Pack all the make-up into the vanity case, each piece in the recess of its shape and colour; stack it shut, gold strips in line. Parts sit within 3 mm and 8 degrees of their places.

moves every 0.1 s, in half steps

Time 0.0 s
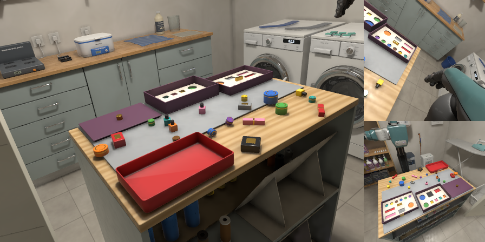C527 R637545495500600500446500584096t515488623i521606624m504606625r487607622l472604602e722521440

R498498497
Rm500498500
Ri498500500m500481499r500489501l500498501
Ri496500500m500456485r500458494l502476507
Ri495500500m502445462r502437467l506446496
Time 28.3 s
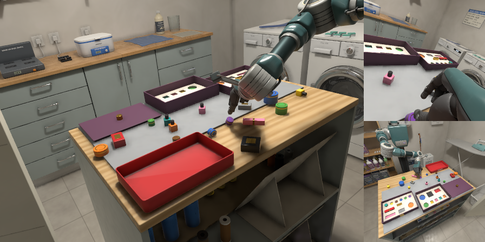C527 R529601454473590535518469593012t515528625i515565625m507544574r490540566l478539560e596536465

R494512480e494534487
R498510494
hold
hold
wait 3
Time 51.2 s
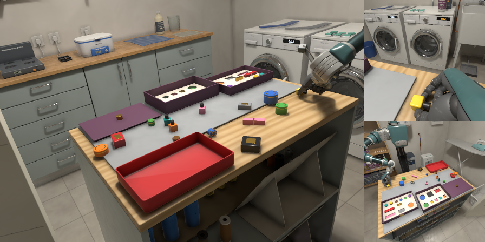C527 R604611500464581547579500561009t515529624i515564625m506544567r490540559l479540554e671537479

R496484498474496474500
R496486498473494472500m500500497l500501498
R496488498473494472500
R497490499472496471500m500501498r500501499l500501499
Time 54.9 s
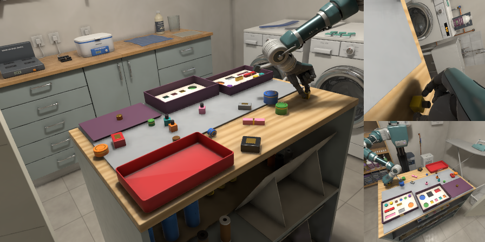C527 R605611496538589474560497580020t515523624i515571625m507545570r490540562l478540556e641525483

R503496493527500528500m500499504r500500502l501499504
R505496492527500528500m500499503r500500502
R505496492525498527500r500500502
R505496492525498527500r500500502l500500501
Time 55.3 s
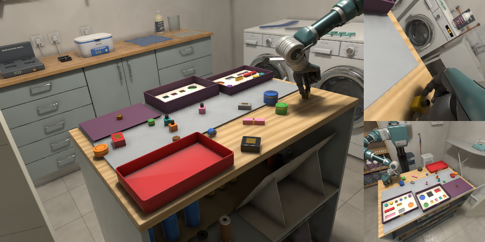C527 R605611496520598491560495580020t515522624i515572625m507543573r490540564l479539559e651523483

R505498492525498527500r500500502
R505498492521498522500
R503498493515498516500
R500500496508500509500
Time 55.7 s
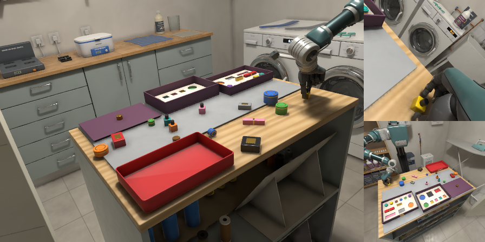C527 R605610496505600505560493580020t515522624i515572625m507543574r490540566l478539560e658523483

Rm500500501
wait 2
R501498497t500502500i500498500
Rt500507500i500492500
Rt500506500i500493500
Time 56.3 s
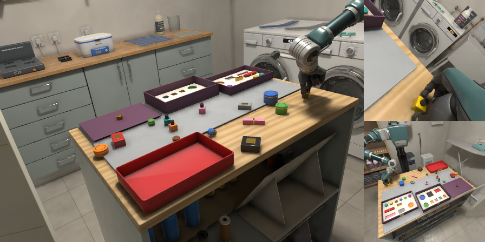C527 R605611496504600505561493579016t515525624i515569625m507543574r490540566l478539560e658523483

Ri501496499m500500499r500500499l501500499
Rt500500501i500499500m499500500r500500501l501500500
Rt501500500i500498500
Rt501505499i500494499m500500499r500500499l500500499
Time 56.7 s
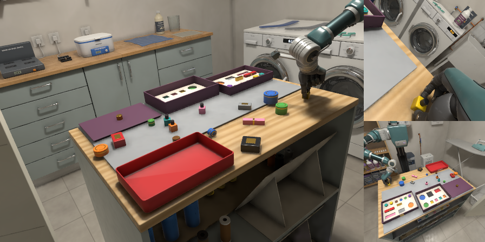C527 R605611496504600505561493579012t515527625i515565625m506543574r490540566l479539559e658523483

Rt501510497i501489497m500500497r500500497l500500497
Rt500511497i501489497
R499490498m500500497r500500497l501500497
R499480498m500500497r500500497
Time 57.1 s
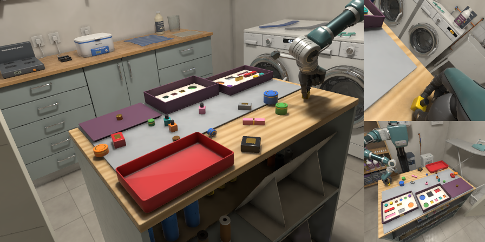C527 R605610496505600505561493579009t515529624i515563625m506543571r490540563l479539556e658523483

R498462497501496502500m500500497l501501498
R498448497500490500500t501510497m500500497r500500497l500500498e517466496
R492430503500484500500e520456494
R487422509500480500500m500500497r500501497l500500498e523454492
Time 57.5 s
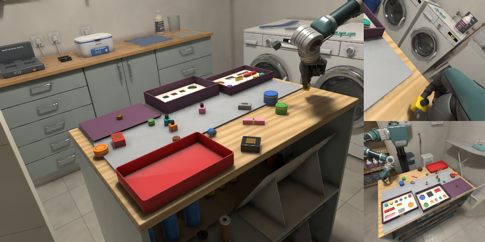C527 R604600496504600506555493583009t515529624i515563625m506544567r490540560l479539554e661517482

R478436517500476500500
R470460524500474500500t501510498i502490497m500500497r500501498l500501498
R469484525500476500500
R473494520502482499500
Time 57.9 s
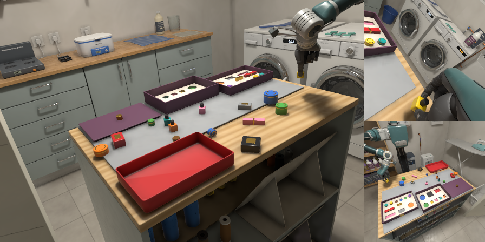C527 R600591500503600506542493590009t515529624i516563625m506544565r490541558l479540552e663511481

R482498512502488499500m500501499r500501499l500501499
R488498508500492500500
hold
R499500498501498502500m500501499r499501499l500501500
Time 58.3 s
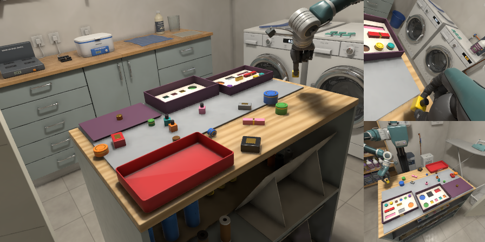C527 R596591503503600506534493594010t515529624i516563625m506544563r490542556l478541551e662511481

hold
hold
B500500501
B501498508
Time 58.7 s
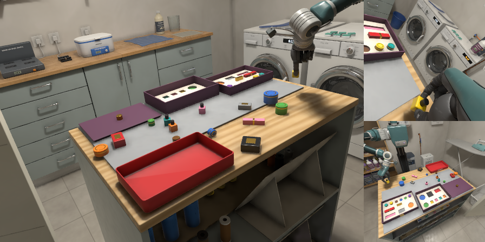C527 R596591503502600507534493594010t515529624i516563625m506545562r490542556l478542551e663511481

B503496521
R499498498 B506492537
B509490551
B511487563
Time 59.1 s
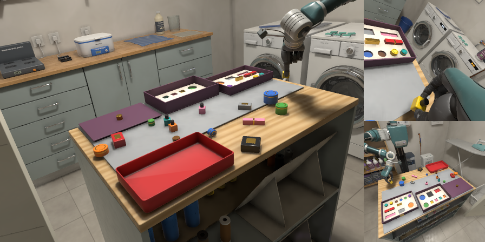C527 R585591504501600507525493596010t515529624i516563625m506545562r490542556l478542551e653511488

B512486571
B512485576
B512485577
B512486574
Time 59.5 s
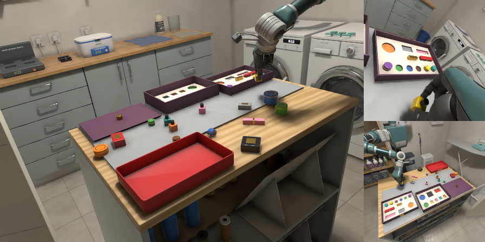C527 R558591501500600507505493600010t515529624i516563625m506545562r490542556l478542551e628511499

B511487568
B510489559
B508491548
Rt502510497r500501500 B505493533
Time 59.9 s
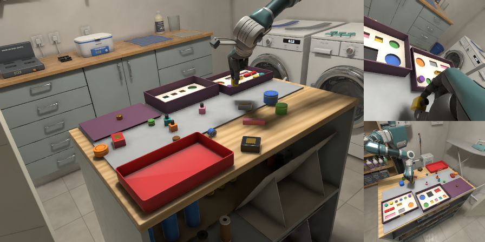C527 R539591494499600507489493599010t515529624i516563625m506545562r490542556l478542551e606511505

B502496517
hold
hold
hold
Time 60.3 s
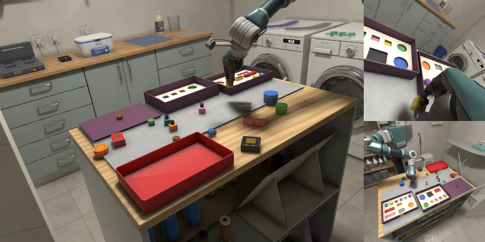C527 R534591492499600507484493598010t516529624i516563625m506545562r490543556l478542551e603511505

hold
R499498498
R499490498
R496480500500498500500
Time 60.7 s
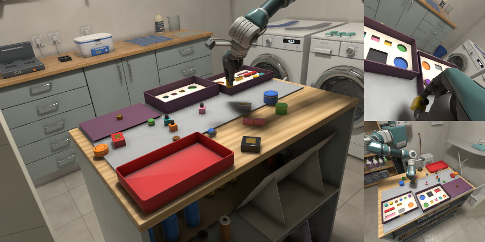C527 R534590492499600507484493598010t516529624i516563625m506545562r490543556l478542551e603511505

R483474511500494500500
R466474524500488500500
R446480542500484500500
R431488552500480500500
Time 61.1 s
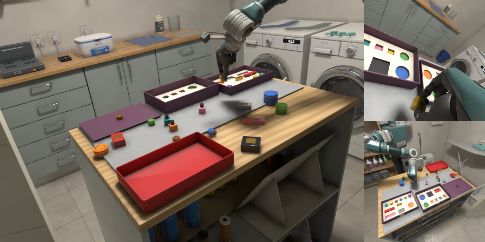C527 R527586497498600506477494597010t516529624i516563625m506545562r490543556l478542551e603509505

R423494557502478499500
R421500558503476501500
R419508559501476502500
R419516559501476502500
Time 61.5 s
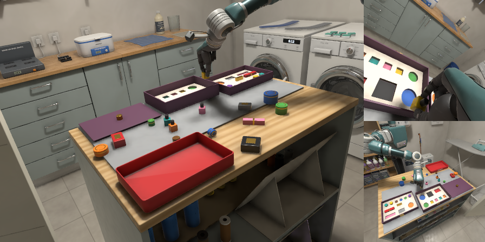C527 R510586509498600506462494592010t516529624i516563625m506545562r490543556l478542551e598511503

R423526557501478502500
R426532555501478502500
R433540551501478502500
R438544545501480502500
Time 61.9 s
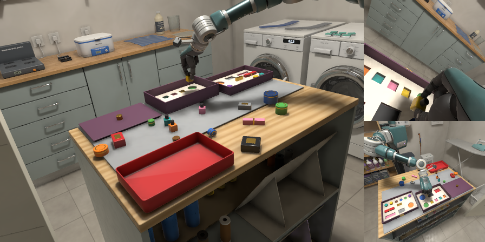C527 R494593521497600506448494585010t516529624i516563625m506545562r490543556l478542551e589517500

R454546532501484502500
R469542522501488502500
R485532510
R496522500501498502500
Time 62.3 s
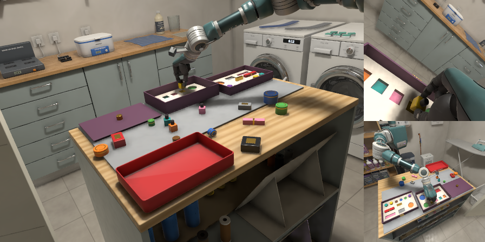C527 R487602527496600505441494580010t516529624i516563625m506545562r490543556l478542551e582524496

R501512497
hold
hold
hold
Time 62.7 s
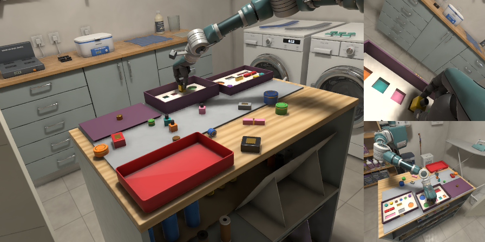C527 R487603527496600505440493580010t516529624i516563625m506545562r490543556l478542551e582526496

R500500496513498499500
R498504497524498496500e479496485
R498506494519500497500
R500506496
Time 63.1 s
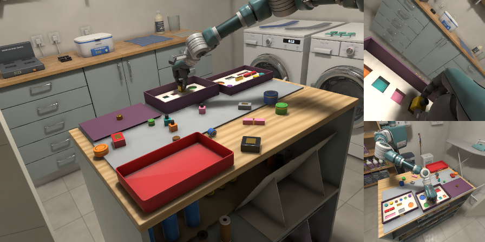C527 R486604527497599516440485578010t516529624i516563625m506545562r490543556l478542551e579524494

R503506493502500499500
R503502493
R502502496493500500500
R503502501487500501500
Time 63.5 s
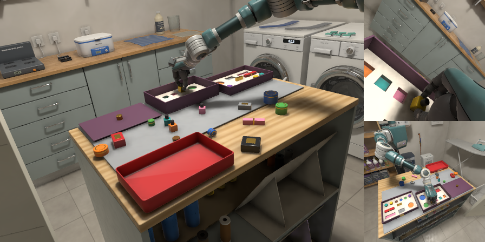C527 R486605526498599515440486579010t516529624i516563625m506545562r490543556l478542551e579525494

R502504503485500503500
R502504503488500503500
R501504502
R502504499497500499500
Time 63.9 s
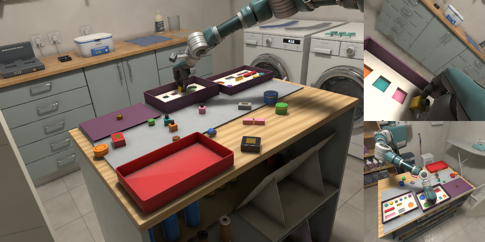C527 R487606528496600507440492580010t516529624i516563625m506545562r490543556l478542551e581526495

R500504496
hold
hold
R502492496
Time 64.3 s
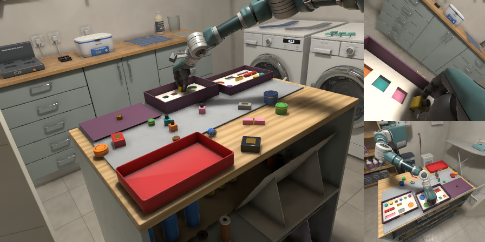C527 R487606528496600506440493580010t515529624i516563625m506545562r490543556l478542551e580526495

R502484496
R501484497
hold
R502494496
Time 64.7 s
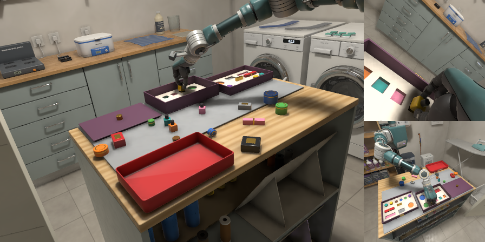C527 R487604527497600506440493580010t516529624i516563625m506545562r490543556l478542551e581525495

hold
hold
hold
hold
R500498496510502493500
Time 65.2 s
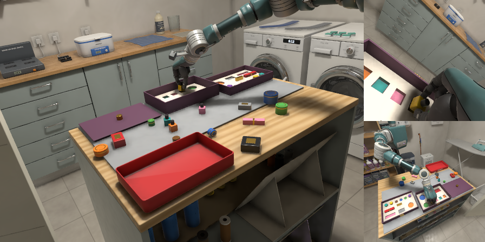C527 R487604527497600506440493580010t516529624i516563625m506545562r490543556l478542551e581525495

R498498494520502487500
R496498491525502484500
R500500493524502485500
R501500494515502490500
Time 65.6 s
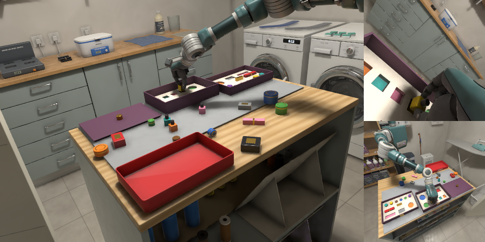C527 R487604527506598521440487579010t516529624i516563625m506545562r490543556l478542551e575525491

R501500497507500496500
R502502499
R502504496
R502504492
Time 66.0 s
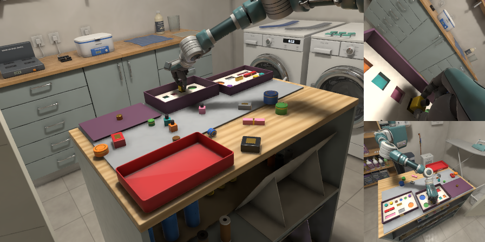C527 R487605527508597524440486579010t516529624i516563625m506545562r490543556l478542551e574525490

R501502490
R500502493494500502500
R502500499488500503500
R503500505485500503500
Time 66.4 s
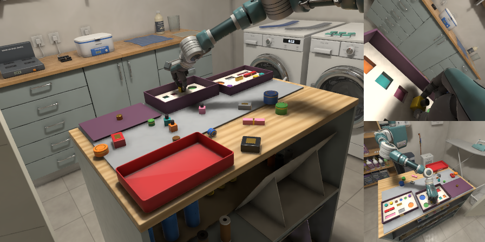C527 R487606527507598520440489579010t516529624i516563625m506545562r490543556l478542551e575526490

R503500505487500501500
R502502503492500503500
R502502499497500502500
hold
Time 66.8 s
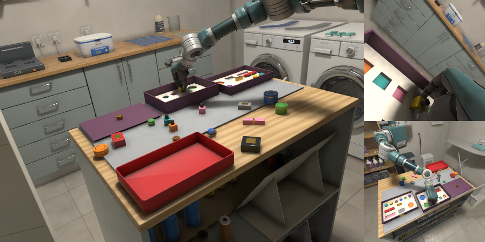C527 R487606528506599513440493580010t516529624i516563625m506545562r490543556l478542551e576527491

hold
R502502496t500508498i501492498
Rt500503499i500497499
Rt500499500i500501500
